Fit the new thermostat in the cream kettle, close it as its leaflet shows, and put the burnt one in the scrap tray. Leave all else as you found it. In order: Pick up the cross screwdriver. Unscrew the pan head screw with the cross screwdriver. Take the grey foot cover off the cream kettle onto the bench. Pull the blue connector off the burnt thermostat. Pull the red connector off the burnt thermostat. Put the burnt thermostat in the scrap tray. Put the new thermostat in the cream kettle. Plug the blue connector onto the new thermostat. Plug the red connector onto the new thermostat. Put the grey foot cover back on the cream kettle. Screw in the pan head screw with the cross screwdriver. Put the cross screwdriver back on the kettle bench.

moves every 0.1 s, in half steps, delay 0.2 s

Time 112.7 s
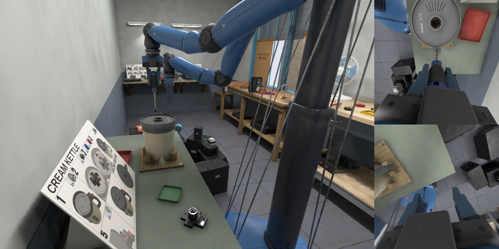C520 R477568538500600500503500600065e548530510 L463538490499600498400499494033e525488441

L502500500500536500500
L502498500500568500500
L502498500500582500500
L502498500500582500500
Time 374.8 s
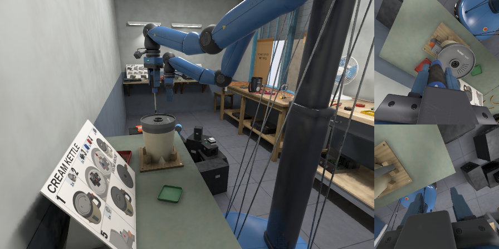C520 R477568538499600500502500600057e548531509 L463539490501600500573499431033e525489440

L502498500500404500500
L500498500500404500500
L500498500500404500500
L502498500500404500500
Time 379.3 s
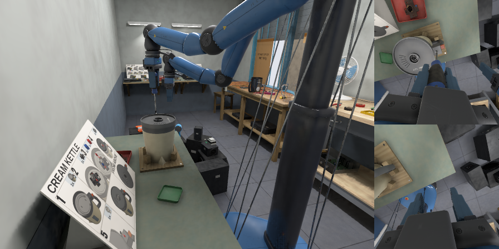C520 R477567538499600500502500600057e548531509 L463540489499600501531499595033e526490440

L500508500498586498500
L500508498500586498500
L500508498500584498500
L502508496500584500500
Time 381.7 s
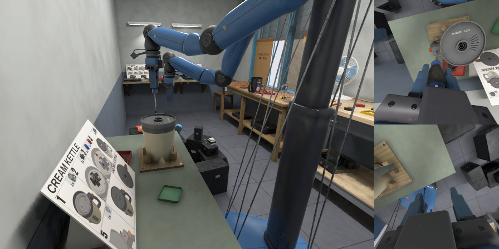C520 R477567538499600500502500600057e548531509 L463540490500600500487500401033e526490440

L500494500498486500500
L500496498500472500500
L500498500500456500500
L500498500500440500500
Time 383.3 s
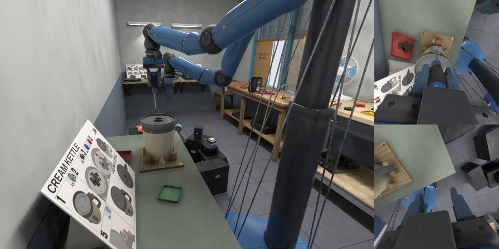C520 R477568538499600500502500600057e548531509 L462539489500600500594500534033e525489440

L502500500500404500500
L502500500500404500500
L500498500500402500500
L500498500500404500500
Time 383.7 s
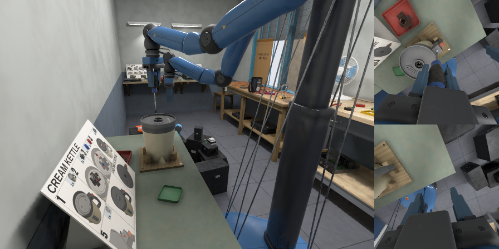C520 R477568538499600500502500600057e548531509 L463539489500600500547500588033e525489440

L500500500500404500500
L500500498500402500500
L502498500500404502500
L504498500500404502500
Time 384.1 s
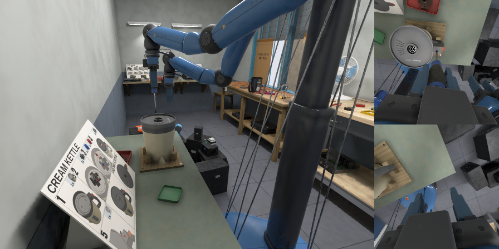C520 R477568538499600500502500600057e548531509 L463539489500600500476500597033e525489440

L502500500500404500500
L500500498502406500500
L498498500500418500500
L500498500500432500500
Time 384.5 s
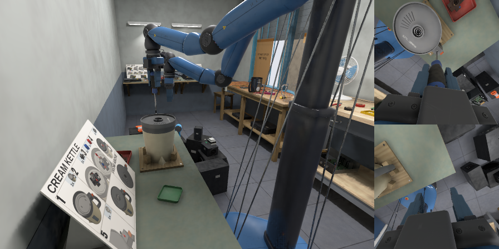C520 R477568538499600500502500600057e548531509 L464539489500600500417500556033e526489440

L500498500500448500500
L502500500500464500500
L500498500500480500500
L502500500
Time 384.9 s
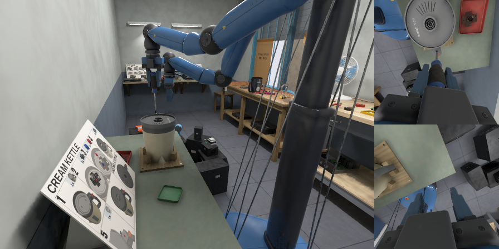C520 R477568538499600500502500600057e548531509 L464539489500600500401500512033e525489440

L502502500
L502504500
L500504500
L500506500
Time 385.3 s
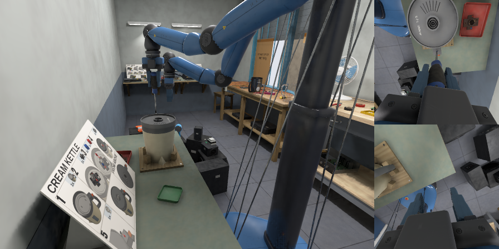C520 R477568538499600500502500600057e548531509 L464540489500600500400500506033e525490440

hold
hold
L502504502500502500500
L502504502500512500500
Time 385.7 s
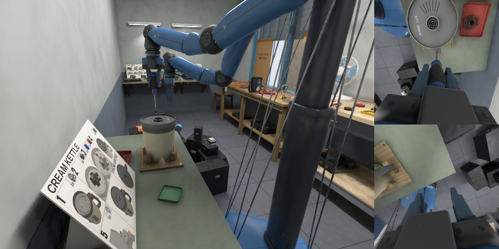C520 R477567538499600500502500600057e548531509 L464540489500600500400500506033e525489440

L502506500500526500500
L502506498502544500500
L498508498502558498500
L498508500500572498500
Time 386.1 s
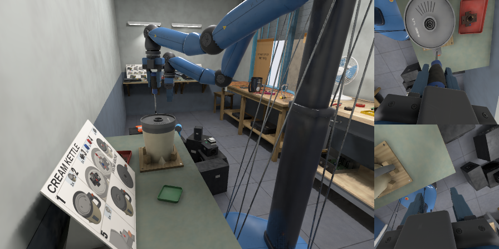C520 R477567538499600500502500600057e548531509 L464540489499600499402499520033e526489440

L502506500500580500500
L502508500500584500500
L502508500500586500500
L500508500500586498500
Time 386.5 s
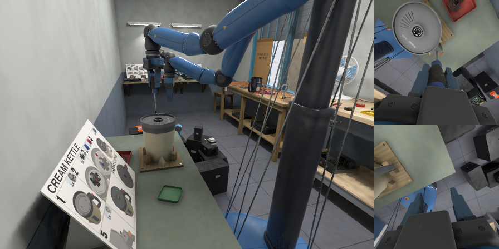C520 R477567538499600500502500600057e548531509 L464540489499600500427499568033e526490440

L500506500500584498500
L502506500500584500500
L502508500500586500500
L500508500500586498500
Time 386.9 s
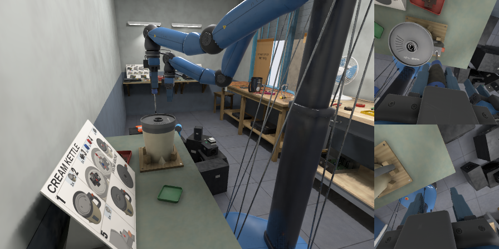C520 R477567538499600500502500600057e548531509 L463540489499600500482500598033e525489440

L500508500500586498500
L502506500500586500500
L502508500500586500500
L500508500500584498500
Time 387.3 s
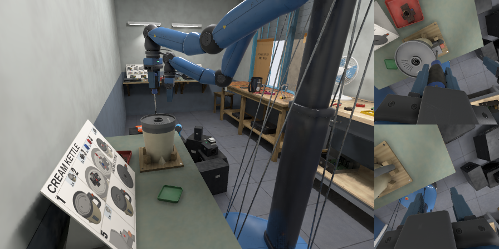C520 R477567538499600500502500600057e548531509 L463540489500600500545500590033e525489440

L500506498500584498500
L502508498500586500500
L502508500500586500500
L500506498500584498500
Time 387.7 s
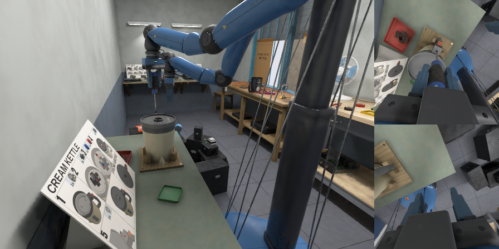C520 R477567538499600500502500600057e548531509 L462540489500600501589500545033e525489440

L498508498500586498500
L502508498500586500500
L500508498500584500500
L502508502498584500500
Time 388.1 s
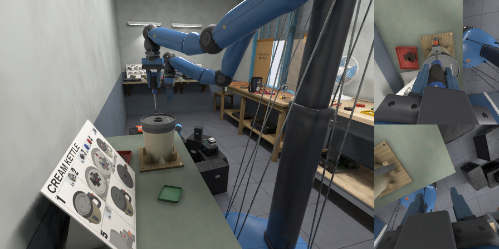C520 R477567538499600500502500600057e548531509 L462540490501600501599499483033e525489440

L502508502498586500500
L500508498500586500500
L498506500500584498500
L502508498500584500500
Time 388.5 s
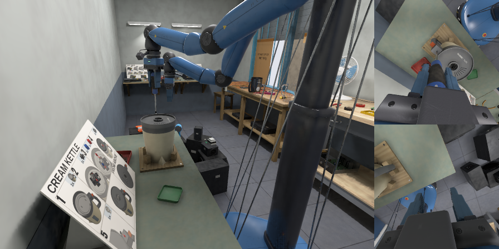C520 R477567538499600500502500600057e548531509 L463540490500600499569500427033e526489441

L500508500500580500500
L500508500500572500500
L502506498500560500500
L500506500500544500500
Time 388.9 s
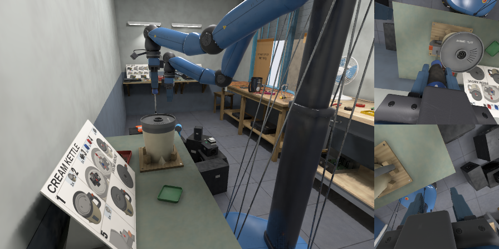C520 R477567538499600500502500600057e548531509 L463540490500600499515499401033e526489440

L498508500500526498500
L500508500500512500500
hold
hold
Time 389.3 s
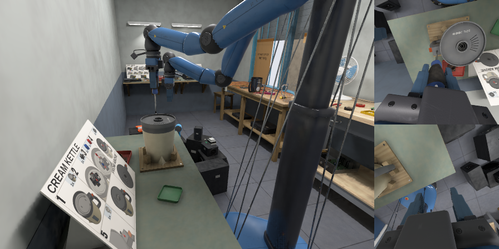C520 R477567538499600500502500600057e548531509 L463540490500600499488499401033e525489440

L500506498
L500502500
L500500500
L500496500
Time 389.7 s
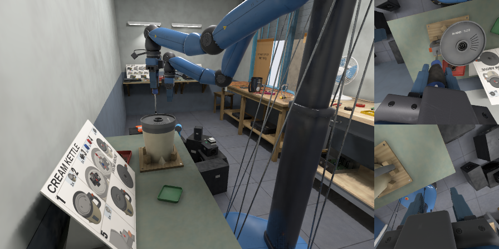C520 R477567538499600500502500600057e548531509 L463540490500600499487499401033e526490440

L500494498502498500500
L500494498502486500500
L502498500500472500500
L502500500500456500500
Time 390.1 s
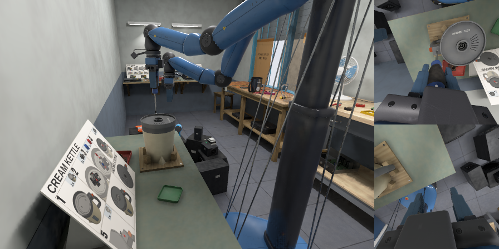C520 R477568538499600500502500600057e548531509 L463540490500600500489500401033e526490440

L502498500500440500500
L500498498500424500500
L500498500500410500500
L498500500500404498500
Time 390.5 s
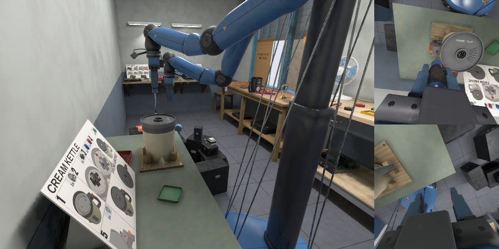C520 R477567538499600500502500600057e548531509 L463539490500600500527500404033e526490440

L498500500500404498500
L500498500500404500500
L502498500500404500500
L502498500500404500500
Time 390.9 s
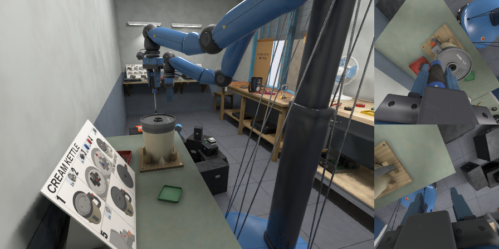C520 R477568538499600500502500600057e548531509 L462540490501600500584499446033e525489440

L502500500500404500500
L502500498500404500500
L502498498500404500500
L502498500500404500500
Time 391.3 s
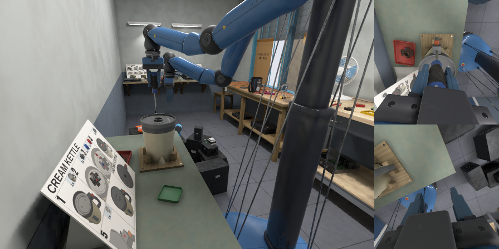C520 R477568538499600500502500600057e548531509 L462540489500600501599499516033e525489440

L502498500500404500500
L502500500500404500500
L500500500500404500500
L500500502500404500500
